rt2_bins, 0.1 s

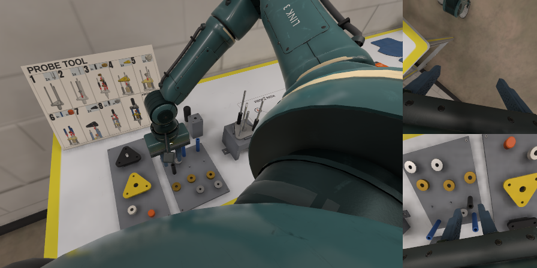R 375 -216 887, 0 0 -100, 33 94 0, 32. L 278 361 982, 0 -1 -100, -29 96 0, 110. Base. Head -45 49. Camera 85 -55 1368, 47 -47 -75, -70 -71 0

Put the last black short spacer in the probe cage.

0 128 128 128 128 128 128 181 128 128 128 128 128 128 0 128 128 128 128 128
